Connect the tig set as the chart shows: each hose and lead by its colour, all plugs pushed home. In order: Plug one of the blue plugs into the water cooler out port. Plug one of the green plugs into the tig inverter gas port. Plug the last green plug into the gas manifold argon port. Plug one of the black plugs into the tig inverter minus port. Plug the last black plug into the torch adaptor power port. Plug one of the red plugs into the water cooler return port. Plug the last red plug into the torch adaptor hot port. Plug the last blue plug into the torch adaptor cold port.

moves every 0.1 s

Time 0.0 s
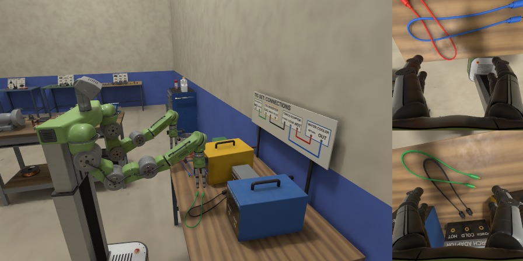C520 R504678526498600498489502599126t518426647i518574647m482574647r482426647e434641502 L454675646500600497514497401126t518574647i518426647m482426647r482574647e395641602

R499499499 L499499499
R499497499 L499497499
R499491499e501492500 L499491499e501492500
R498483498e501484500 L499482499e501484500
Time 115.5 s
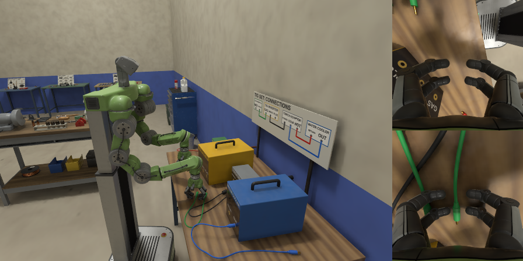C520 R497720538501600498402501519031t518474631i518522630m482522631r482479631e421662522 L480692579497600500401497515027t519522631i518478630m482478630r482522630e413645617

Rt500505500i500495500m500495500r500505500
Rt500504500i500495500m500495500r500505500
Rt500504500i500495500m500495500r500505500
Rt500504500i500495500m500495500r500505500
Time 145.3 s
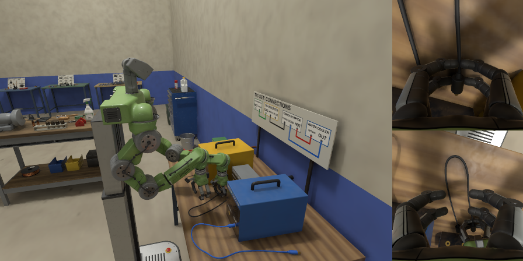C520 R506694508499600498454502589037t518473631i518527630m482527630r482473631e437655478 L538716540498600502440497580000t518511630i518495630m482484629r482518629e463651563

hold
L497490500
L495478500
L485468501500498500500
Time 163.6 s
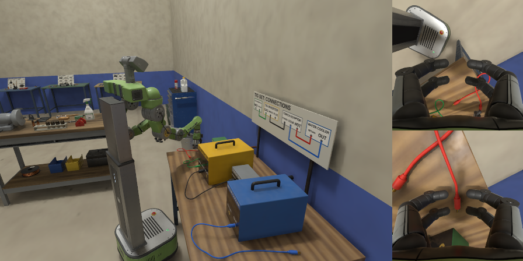C520 R501709700497600498530502596029t518477631i518523631m482523631r482477631e459647636 L419688697501600502538497592030t518523631i518477630m482477631r482523631e358653661

R500501499
hold
hold
hold
R501512498t500502499i500498499m500498499r500502499
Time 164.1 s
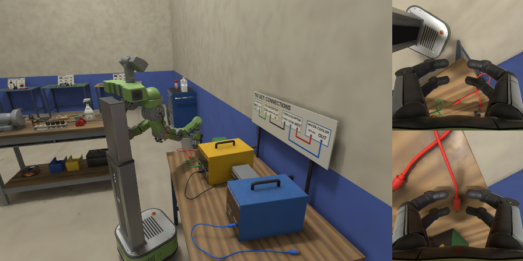C520 R502709700497600499530502596029t518477631i518523631m482523631r482477631e459648636 L419688698501600502538497592030t518523631i518477630m482477631r482523631e358653661

R502524496t500505498i500494498m500494498r500506498
R502525496t500502500i500498500m500498500r500502500
R501517498t500504499i500494498m500494498r500506498
R500509500t500502501i500497501m500497501r500503501
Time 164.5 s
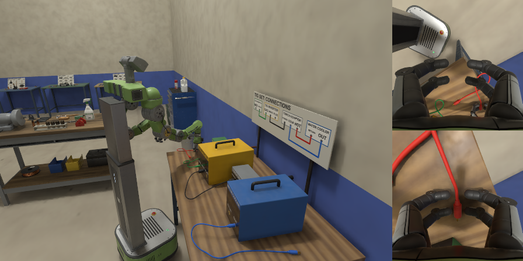C520 R502718699497600499530502595022t518481630i518519630m482519630r482481629e459650636 L419688697501600502538497592030t518523631i518477630m482477631r482523631e358653661

R499504500t500503501i500496501m500496501r500504501
Rt500503501i500497501m500497501r500503501
Rt500503501i500496501m500496501r500504501
R500500499t500504500i500495500m500495500r500505500
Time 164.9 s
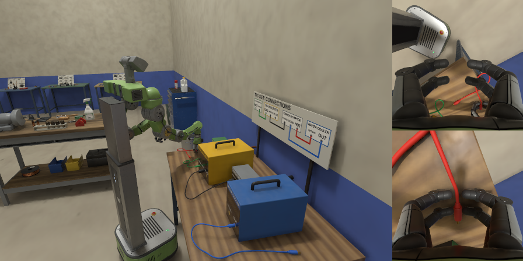C520 R502719700498600499530502596013t518485631i518514631m482515631r482485631e459650636 L419688697501600502538497592030t518523631i518477630m482477631r482523631e358653661

Rt500504500i500495500m500501500r500499500
Rt500504500i500495500
Rt500504500i500495500
Rt500504500i500495500
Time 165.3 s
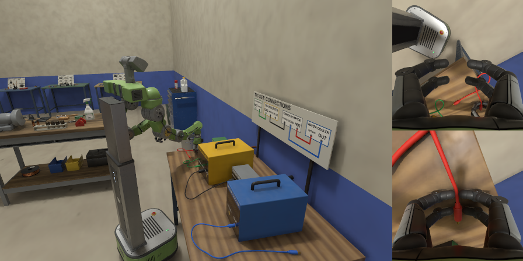C520 R502720700498600499530502596004t518489631i518509631m482516631r482484631e459650636 L419688697501600502538497592030t518523631i518477630m482477631r482523631e358653661

Rt500505499i500494499
Ri500494499
Rt500506495i500490494m500491496r500509496
Rt500513489i500479484m500480488r500520488
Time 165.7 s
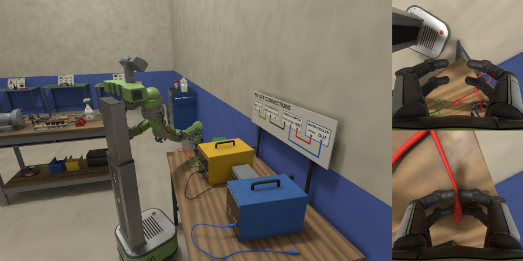C520 R502720700498600499530502596001t518490632i518508632m482515630r482485630e459650636 L419688697501600502538497592030t518523631i518477630m482477631r482523631e358653661

Rt500520483i500471474m500472479r500528479
Rt500521483i500470474m500472479r500528479
Rt501520484i500471475m500473480
R499498499t501519485i500471476
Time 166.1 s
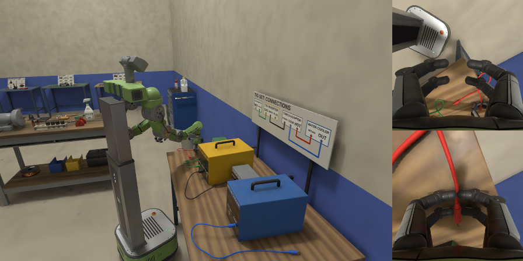C520 R502720700497600499530502596000t518492630i518507630m482512629r482486629e459650636 L419688697501600502538497592030t518523631i518477630m482477631r482523631e358653661

R497489496
R494476493500501500500
R487466483m500474481
R478461471500502500500
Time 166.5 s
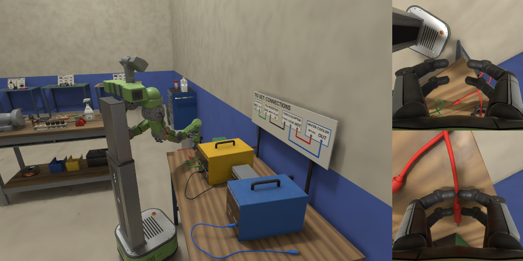C520 R500711697498600499530501595000t519492630i518507630m482512629r482486629e457651632 L419688698501600502538497592030t518523631i518477630m482477631r482523631e358653661

R472462461499503500500
R471466457499503500500
R470472455499503501500 L508497495500503500500
R470477454499503501500e488498480 L522494491500508500500e511491510
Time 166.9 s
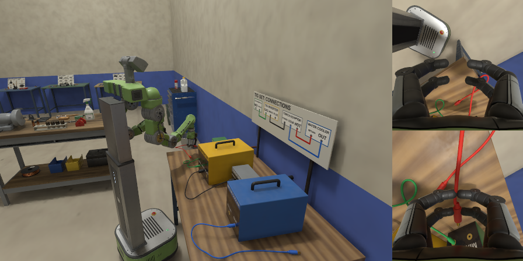C520 R488697679499600501534500594000t519492630i518506630m482512629r482486629e447654617 L420688697501600502539498592030t518523631i518477630m482477631r482523631e359652661

R469483452498503501500 L537492486500513500500
R468489451499503500500 L550491483500518499500
R467496450499503501500 L557493479500521499500
R466502451498503501500 L560495478500521499500
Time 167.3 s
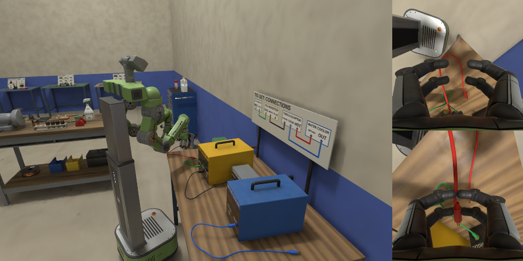C520 R475692659499600501538500592000t519492630i518506630m482512629r482486629e435656598 L438685691501600502560498580030t518523631i518477630m482477631r482523631e372649668

R466510452498503501500 L561500477500521499500e546486508
R467515455499503501500 L561504477500522498500e546486505
R473517464499502501500 L559511477500521498500
R482517476 L556518478500520498500
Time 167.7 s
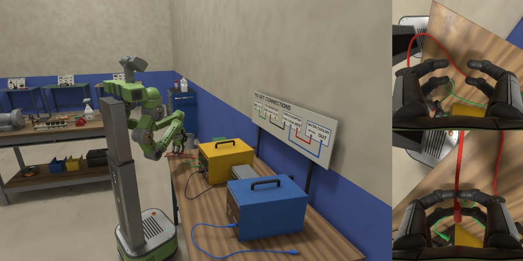C520 R463697641498600500542500591000t519492630i518506630m482512629r482486629e424660580 L463687682501600501582499558030t518523631i518477630m482477631r482523631e393645671

R491510488499501501500 L546528483500516498500
R497505495 L532541489500511498500
L516539495500506497500
R498500500 L505528499
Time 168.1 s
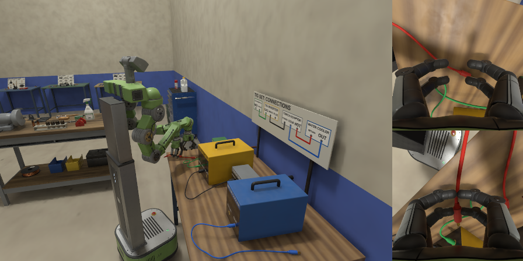C520 R461700638498600500542501591000t519492630i518506630m482512629r482486629e422661576 L478701678501600501590499543030t518523631i518477630m482477631r482523631e405650671

L499515501
L498507501
hold
L499501500
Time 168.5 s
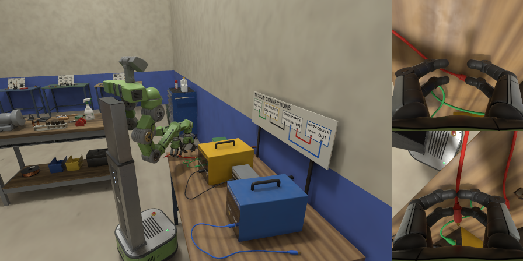C520 R460700638498600499542501591000t519492630i518506630m482512629r482486629e422661576 L478706678503600501590497543030t518523631i518477630m482477631r482523631e404652671

L499500500
hold
hold
hold
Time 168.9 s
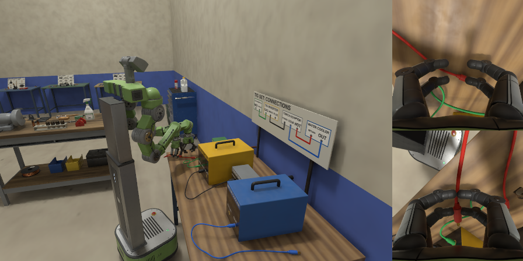C520 R461700638498600499542502591000t519492630i518506630m482512629r482486629e422661577 L478706678503600501590497543030t518523631i518477630m482477631r482523631e404652671

hold
R498500500 L498499500
hold
R498499500
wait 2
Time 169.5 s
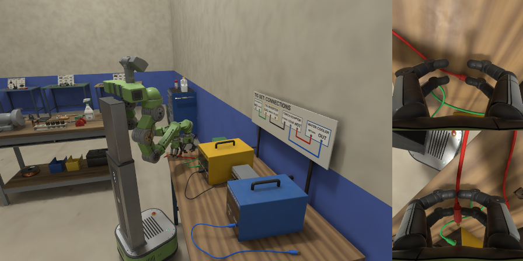C520 R460700638498600499542502591000t519492630i518506630m482512629r482486629e422661576 L478706678503600501590497543030t518523631i518477630m482477631r482523631e403652671

L500500496500487500500t500499500i500501500m500501500r500499500
L502501492500474500500
L503502490500467500500
L503501489500464500500
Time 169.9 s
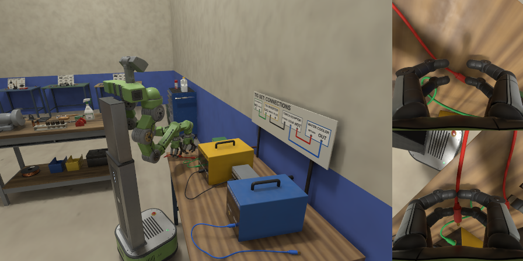C520 R460700638498600499542502591000t519492630i518506630m482512629r482486629e422661576 L479706675503600502573497568028t518522631i518478630m482478631r482522631e404651670

L503502489500463500500
L503502489500463500500
L503503489499463500500
L503504489499465500500
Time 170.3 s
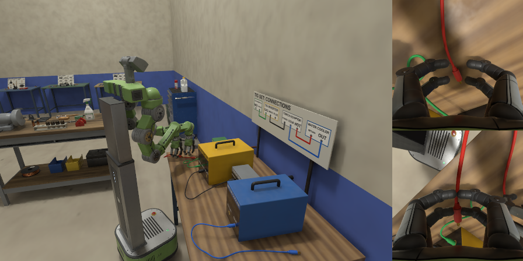C520 R460700638498600499542502591000t519492630i518506630m482512629r482486629e422661576 L482708669501600503528497596028t518522631i518478630m482478631r482522631e406649669

L502506492500472500500
L501509494500480500500
L500512497500489500500t500498499i500504499m500504499r500496499
L499513499t500499500i500501500m500501500r500499500
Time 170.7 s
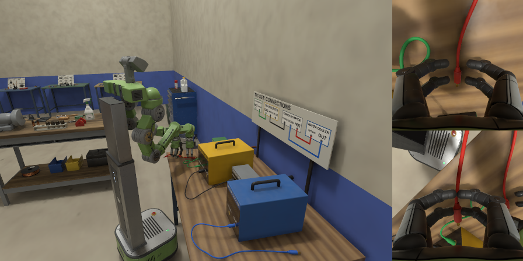C520 R460700638498600500542501591000t519492630i518506630m482512629r482486629e422661576 L483712667500600503497497600027t518522630i518479630m482479631r482521630e407648668

L499512499t500497499i500505498m500505498r500495498
L499510499t500499500i500501500m500502500r500498500
L499507500t500496501i500504501m500504501r500496501
Li500503501m500504501r500496501
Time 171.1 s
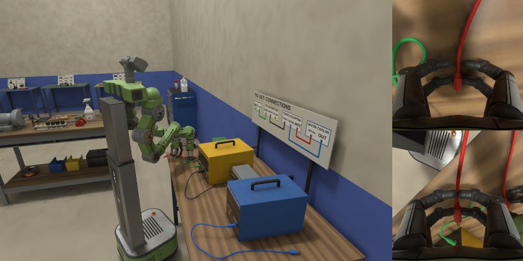C520 R460700638498600499542502591000t519492630i518506630m482512629r482486629e422661576 L483716666499600503497497600021t518519630i518482630m482482630r482518630e407650668

L499501500t500496500i500504500m500505500r500496500
Lt500496500i500505500m500505500r500495500
Lt500496499i500505500m500501500r500499500
Lt500496500i500504501m500499500r500501500
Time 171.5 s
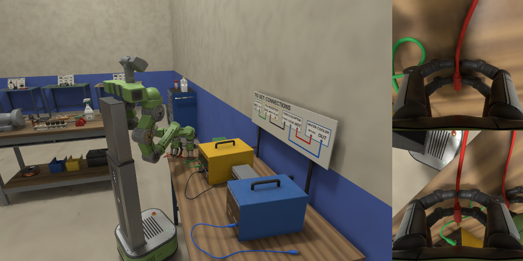C520 R460700638498600500542501591000t519492630i518506630m482512629r482486629e422661576 L483717666500600503497497600011t518514631i518487630m482485631r482515631e407650668

Lt500496500i500505501r500500499
Lt500497500i500505500
L499499500t500496500i500506500
Lt500496500i500506499m500501500
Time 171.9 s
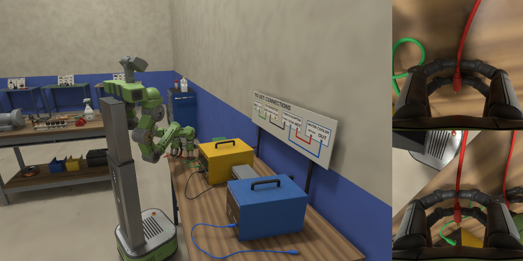C520 R460700638497600499542502591000t519492630i518506630m482512629r482486629e422661576 L483717666500600503497497600003t518511631i518491632m482484631r482515630e407650668

Lt500496499i500506499
Lt500497497i500507495m500506497r500495498
Lt500489491i500519486m500518489r500483490
Lt500482485i500528476m500527480r500473481
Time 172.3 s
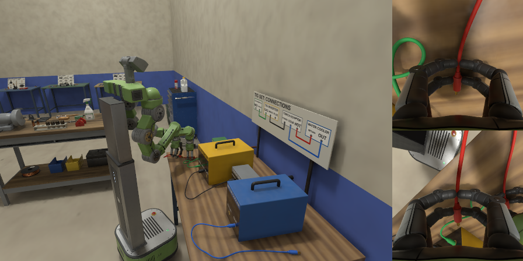C520 R460700638498600500542501591000t519492630i518506630m482512629r482486629e422661576 L483717666500600503497497600001t518510631i518493631m482486630r482514630e407650668

Lt500480483i500530473m500529478r500472478
Lt500480484i500529474m500528479r500473479
R499499500500499500500 L498497501t501480485i500529475r500473480
R499498501500496500500 L495488503500499499500
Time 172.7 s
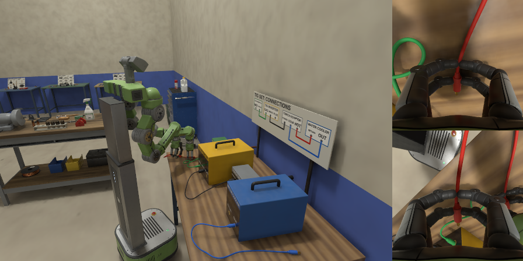C520 R460700638497600499542502591000t519492630i518506630m482512629r482486629e422661576 L483716667500600503497497600000t518509630i518494630m482487629r482513629e407650668

R499496501500492500500e500492500 L491477507500498499500e495499501
R498494502500487500500 L480469515500494500500
R498493502500483499500 L469467522500491500500
R498492503500480499500 L461470524500489501500i500528476
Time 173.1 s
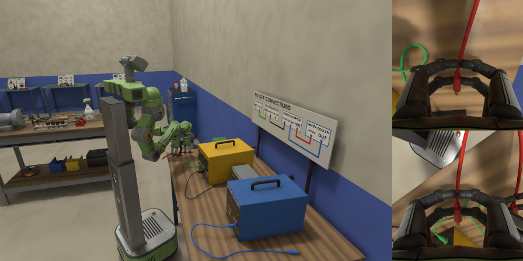C520 R460698639498600499526502597000t519492630i518506630m482512629r482486629e422658576 L476705672501600503489497599000t519509630i518494630m482487629r482513629e399649669

R497491503500478500500 L457473524500488501500
R497491503500478500500 L455477521500487501500
R498491503500478500500 L453479517500487501500
R498490504500479500500e501495502 L451479513500488501500e460494497
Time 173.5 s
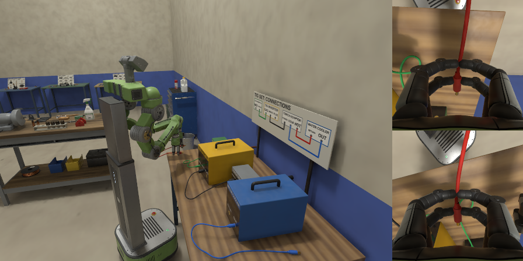C520 R460695641498600498498502600000t519492630i518507630m482512629r482486629e423655577 L461696680501600503474498596000t519508630i518494630m482487629r482513629e382646670

R499490503500480500500e502499502 L449479511500488502500e461499495
R499491503500482499500e502501503 L450482507500488502500e462501493
R499493503500485500500 L453485503500490502500e464500491
R499495502500490500500 L464490501500493502500e473500493
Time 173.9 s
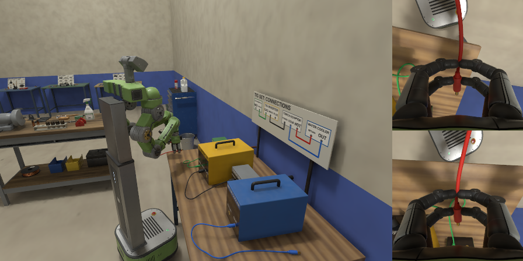C520 R459691643499600498468501595000t519492630i518507630m482512629r482486629e424654579 L438687683500600503456498590000t519508630i518495630m482487629r482513629e365646666

R499497501499494500500 L476495501500495501500
L488499501
R500499500500499500500 L495500500
hold
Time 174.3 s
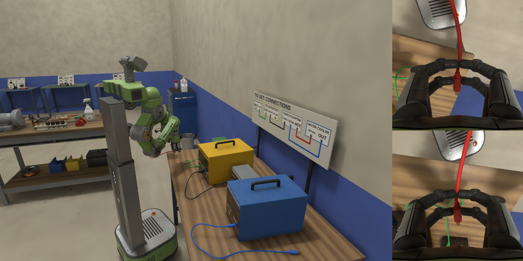C520 R459690644499600497463502593000t519492630i518507630m482512629r482486629e425652579 L432685684500600503452498588000t519508630i518495630m482487629r482513629e360646665

hold
L499500500500500501500
hold
hold
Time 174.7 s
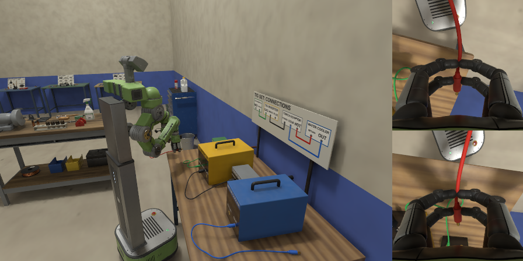C520 R459690644499600498463502593000t519492630i518507630m482512629r482486629e424652579 L432685684499600503452497588000t519508630i518495630m482487629r482513629e360646665

L500499499
hold
hold
R501500500
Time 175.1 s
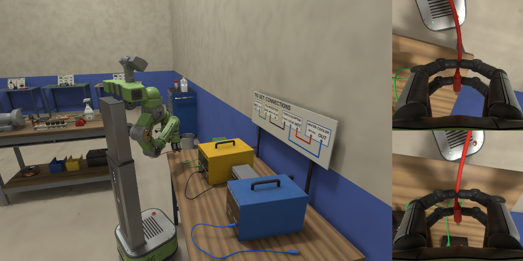C520 R459690644499600498463502593000t519492630i518507630m482512629r482486629e424652579 L432685684499600503452497588000t519508630i518494630m482487629r482513629e360646665

hold
hold
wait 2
B500498500
B499497499
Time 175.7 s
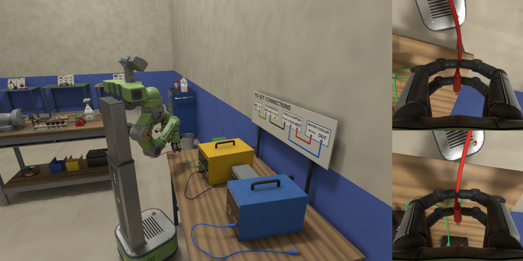C520 R460690644499600497463502593000t519492630i518507630m482512629r482486629e425652579 L432685683499600502452497588000t519508630i518494630m482487629r482513629e361646665

B499495499
B499494499
B498492498
B498491498
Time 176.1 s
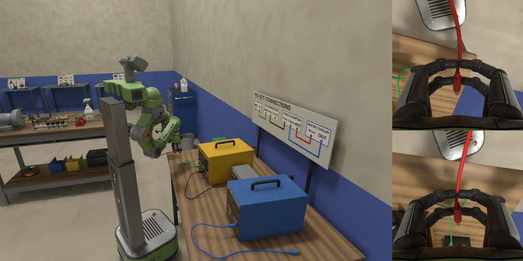C520 R461690641499600497463502593000t519492630i518507630m482512629r482486629e426652577 L434685680499600502453497588000t519508630i518494630m482487629r482513629e362646663

B498491498
B498490498
B498490497
B498490498
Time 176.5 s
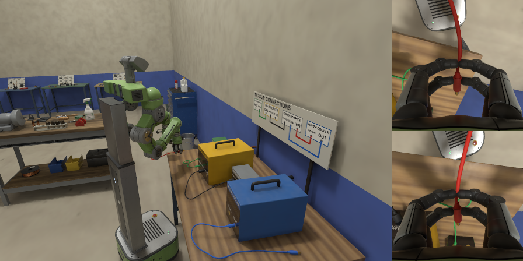C520 R463690637499600498464502593000t519492630i518507630m482512629r482486629e427652573 L435685677499600503453497588000t519508630i518494630m482487629r482513629e364646659

B498490498
B498490498
B498491498
B498492498
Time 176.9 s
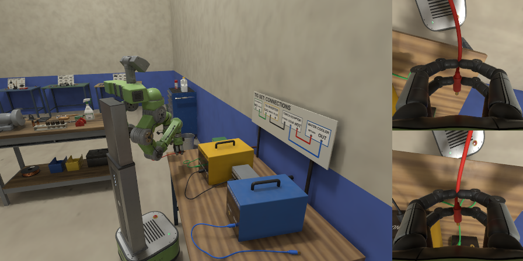C520 R465690632499600498464502593000t519492630i518507630m482512629r482486629e429652569 L438685672499600503454497589000t519508630i518494630m482487629r482513629e366646655

B498494498
B499495499
L499500501 B499497499
hold
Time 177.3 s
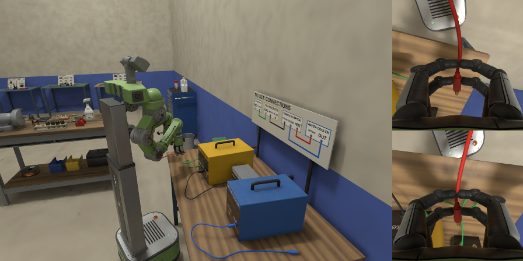C520 R466690630499600498465502594000t519492630i518507630m482512629r482486629e429652566 L439685670499600503454497589000t519508630i518494630m482487629r482513629e367646653

B500499500
B500498500
B499497499
B499495499
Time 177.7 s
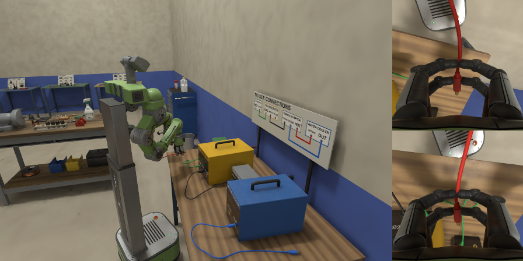C520 R466690629499600497465502594000t519492630i518507630m482512629r482486629e430652566 L439686670499600502454497589000t519508630i518494630m482487629r482513629e367646653

B499493499
B498492498
B498492498
B498491498
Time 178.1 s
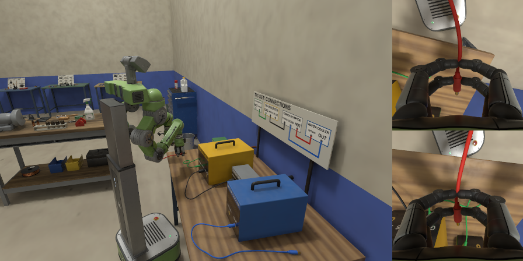C520 R468690626499600498465502594000t519492630i518507630m482512629r482486629e431652563 L441685667499600503455497589000t519508630i518494630m482487629r482513629e369646650

B498490498
B498489497
B498490498
B498490498
